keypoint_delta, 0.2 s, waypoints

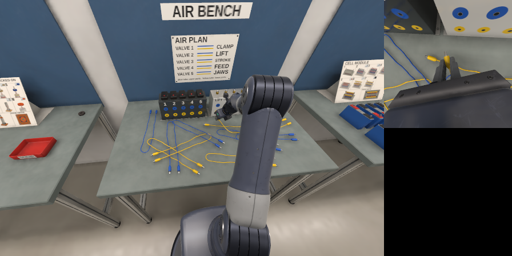R 165 588 650, -24 87 44, 89 1 46, 13. Base. Camera 657, 0 72 69, 100 0 0

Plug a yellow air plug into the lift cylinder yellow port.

R498505513534500523516500503 B500500500
